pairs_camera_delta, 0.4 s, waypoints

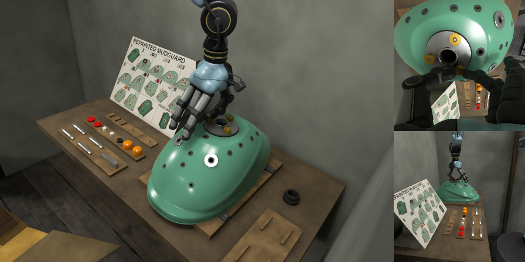R 34 -37 785, -7 82 57, -77 32 -55, 13, tips 0 -20 158, 30 105 171, 0 16 160, -30 102 173. Base. Camera 626, 7 -82 -57

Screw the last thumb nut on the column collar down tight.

position x=+0 y=+2 z=+1 rotation rx=-0.1 ry=+0.8 rz=+0.5 grip=-1 thumb thumb_x=+0 thumb_y=-1 thumb_z=+0 index index_x=+0 index_y=+1 index_z=-1 middle middle_x=+0 middle_y=+1 middle_z=+0 ring ring_x=+0 ring_y=+0 ring_z=+0 | base forward=+0 left=+0 turn_left=+0.0
